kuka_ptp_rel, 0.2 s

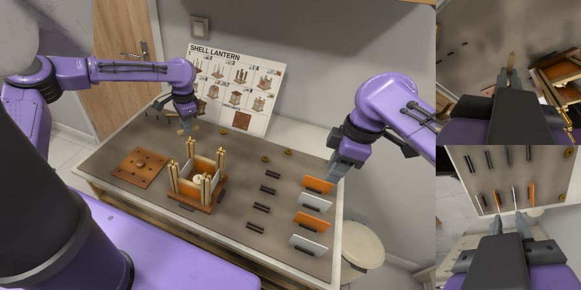R joints 139 59 60 107 -25 -118 -7, 455 -275 216, 0 0 -100, 100 0 0, 32. L joints 120 38 61 93 -38 -96 36, 535 181 116, 0 -1 -100, -63 -77 0, 11. Torso joints 725. Base. Camera 39 -136 626, 65 26 -71, 40 -92 3

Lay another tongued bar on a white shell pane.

R: PTP_REL {A1 0.03, A2 0.06, A3 -0.01, A4 0.07, A5 -0.02, A6 0.00, A7 0.02}
L: PTP_REL {A1 5.42, A2 -1.73, A3 0.18, A4 1.09, A5 6.01, A6 -3.36, A7 7.33}
L: GRIP(0.0)
